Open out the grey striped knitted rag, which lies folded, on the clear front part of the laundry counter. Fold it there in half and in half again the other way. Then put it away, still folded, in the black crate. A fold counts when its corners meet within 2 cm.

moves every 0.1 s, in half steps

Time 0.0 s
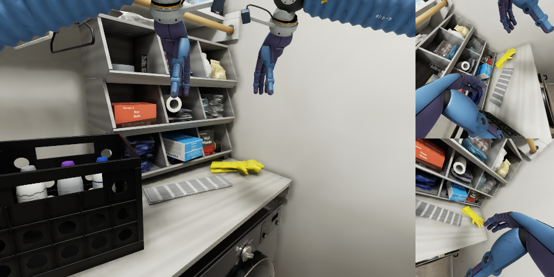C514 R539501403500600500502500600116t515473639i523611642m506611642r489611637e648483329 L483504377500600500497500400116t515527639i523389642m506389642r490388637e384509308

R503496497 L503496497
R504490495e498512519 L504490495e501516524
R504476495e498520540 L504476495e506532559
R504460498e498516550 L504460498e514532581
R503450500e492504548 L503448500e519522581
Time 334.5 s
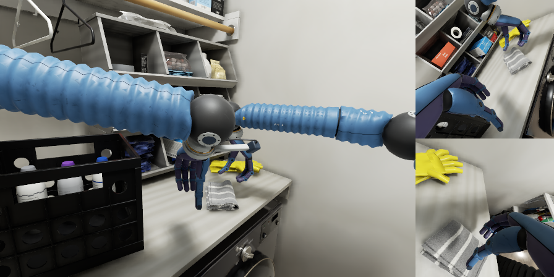C514 R525581439466594499594534503059t515505643i523578642m506578642r489579637e622522369 L494565368497600508535509407058t515495644i523423642m506422642r489422637e385496312

hold
R503498497500500500500
hold
hold
R500496503500486500500
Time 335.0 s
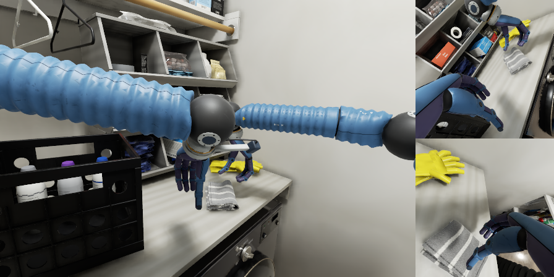C514 R525581440466594498594534504059t515505643i523578642m506578642r489579637e622522369 L494565368497600508535509407058t515495644i523423642m506422642r489422637e385496312

R497498510501472498500
R492500519501456498500
R490500525501444498500
R488500527503438497500
R488502527504436498500
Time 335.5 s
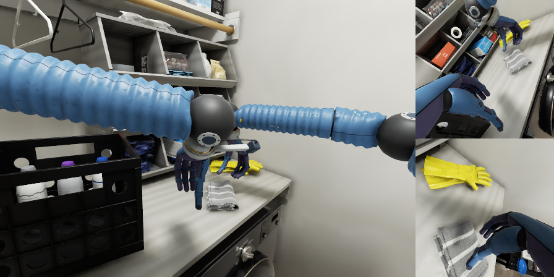C514 R523582445471595486585532541059t515505643i523578642m506578642r489579637e619523370 L494565368497600508535509407058t515495644i523423642m506422642r489422637e385496312

R487504525504436498500
R487508525504436498500
R484512526505436497500
R484516526507436498500
R484518523507436498500
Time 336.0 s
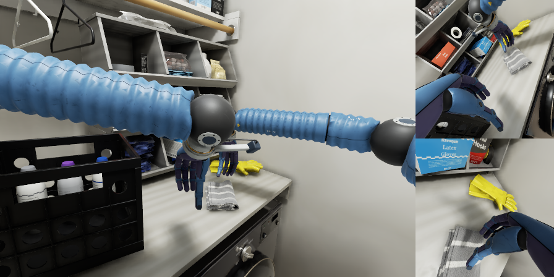C514 R519586452487596475543528586059t515505643i523578642m506578642r489579637e617526371 L494565368497600508535509407058t515495644i523423642m506422642r489422637e385496312

R487520523508438499500
R489518520508446499500
R492516516507454498500
R494510511506466499500
R496506505504478501500
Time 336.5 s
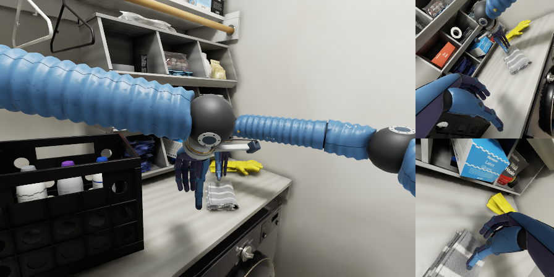C514 R516591458499598478504522597059t515505643i523578642m506578642r489579637e617532372 L494565368497600508535509407058t515495644i523423642m506422642r489422637e385496312

R500500503502490501500
R501498498500496500500
R503496497
hold
hold
R503514497
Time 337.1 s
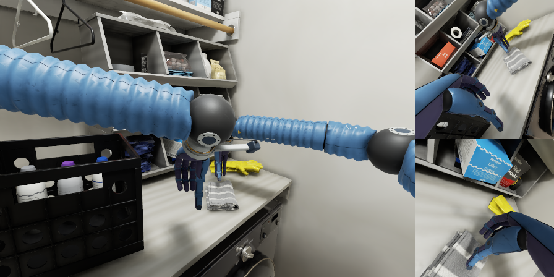C514 R516591458500598478501522598059t515505643i523578642m506578642r489579637e618533373 L494565368497600508535509407058t515495644i523423642m506422642r489422637e385496312

R503534497e492518504
R503540497
R501532498
R501526498
R503522497
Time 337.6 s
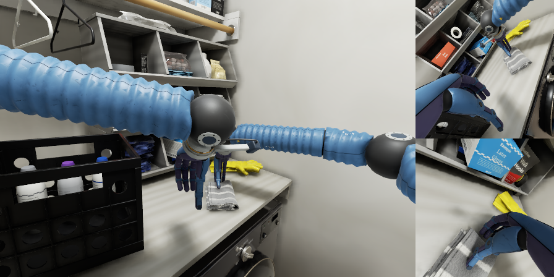C514 R516601458500598478501522598059t515505643i523578642m506578642r489579637e617536373 L494565368497600508535509407058t515495644i523423642m506422642r489422637e385496312

R504512495
hold
R503498497
hold
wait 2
R502498494499500502500t500503500i500497500m500496499r500497500
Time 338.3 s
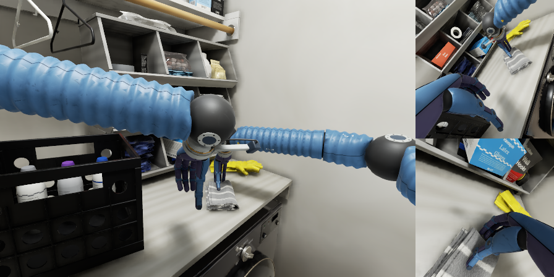C514 R516602458500598478501522598059t515505643i523578642m506578642r489578637e618537373 L494565368497600508535509407058t515495644i523423642m506422642r489422637e385496312

R502498491497500500500t500505501i500496501m500495500r500495500
R502498491494500501500i500496500m500495500r500495500
R502498491494500501500t500505500i500495500m500496500r500495500
R502500491494500501500t500504500i500495500m500495500r500495500
R502498491494500501500t500504500i500495500m500495500r500495500
